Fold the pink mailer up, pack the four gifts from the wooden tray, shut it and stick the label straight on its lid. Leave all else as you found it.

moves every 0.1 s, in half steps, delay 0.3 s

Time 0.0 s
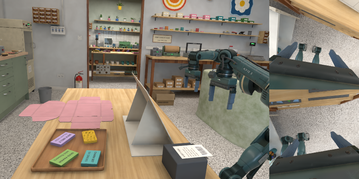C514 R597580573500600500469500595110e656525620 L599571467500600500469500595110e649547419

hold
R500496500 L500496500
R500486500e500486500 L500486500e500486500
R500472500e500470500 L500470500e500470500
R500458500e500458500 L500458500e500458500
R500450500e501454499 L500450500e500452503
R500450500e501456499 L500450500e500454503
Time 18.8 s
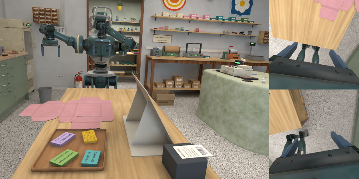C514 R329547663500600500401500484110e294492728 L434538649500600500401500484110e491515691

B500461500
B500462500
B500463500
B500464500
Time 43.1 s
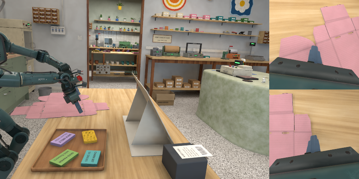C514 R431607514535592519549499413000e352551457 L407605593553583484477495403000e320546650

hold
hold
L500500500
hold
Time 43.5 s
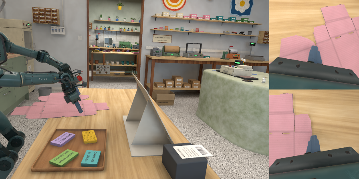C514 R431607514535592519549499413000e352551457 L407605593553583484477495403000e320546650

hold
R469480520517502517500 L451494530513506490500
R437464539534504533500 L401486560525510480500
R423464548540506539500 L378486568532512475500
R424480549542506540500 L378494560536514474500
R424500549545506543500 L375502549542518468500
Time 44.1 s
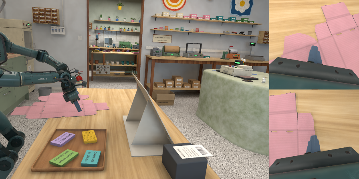C514 R427604517528592527548511413000e352550457 L400604598557581487475503403000e318546654

R424514549545504543500 L370504539548520465500e410518550
R434528542539504535500 L372506529552520464500e420524534
R447538532532504528500 L377510520555522461500e425532520
R462538522522502521500 L384516516553522460500e427536512
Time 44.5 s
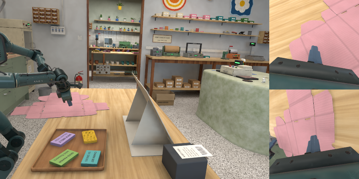C514 R410602528503584554535550421000e348552453 L373603610573568501468536412000e298547672

R482530510 L394522517546520461500e434534505
R496524504 L417546517535514467500
R500522500500500500500 L454584516517506477500
R499520499 L495590514503502489500
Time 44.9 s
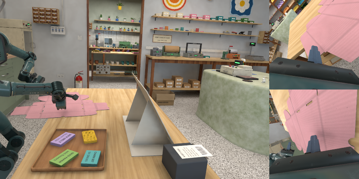C514 R400609534490571570522570432000e344559453 L347605615590542510472574439000e281553677

R499518499 L536556515
R500518497 L554518516e527496495
R500518497 L545494511500502500500
L531466502501508496500
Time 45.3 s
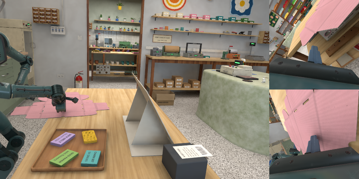C514 R400612535490570571522571433000e343561454 L341621618596528509481583448000e275562675

L517430497501514490500
L511408489501520487500e481446531
L512406481501522487500e482448527
L518416470500522486500e492462517
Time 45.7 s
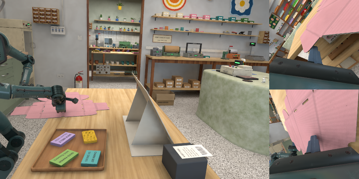C514 R400612535490569571522572434000e343561454 L349616620597525505481584449000e278559675

L526426453497522486500e510476507
L534434439498522487500e527488498
L537442430498524490500e538492492
L536452426497526492500e544492489
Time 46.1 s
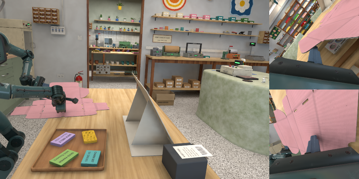C514 R400612535490569571522572434000e343561455 L352597615598515490482586452000e275549681

L537458424498526493500e548494485
L538470420500524497500e556498479
L543486416500518500500e570506468
L544496414500512503500e577512455
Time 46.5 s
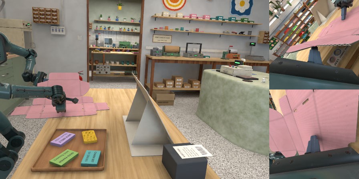C514 R400612535490569571522571434000e343561455 L358585600596507472480586454000e282547679

L543502416503506506500e576516448
L541510420506504511500e574510444
L541522426507502518500e574498441
L543530430510500527500e574488435
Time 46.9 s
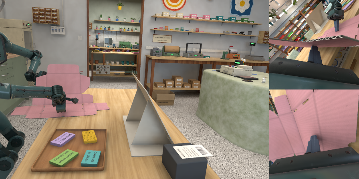C514 R400612535490569571522571434000e343561455 L367582582592507461475586456000e296548672

L544538431513498535500e575478428
L547548434516498541500e574468424
L551556441521498545500e569456420
R500506497 L547554454518498542500e558454423
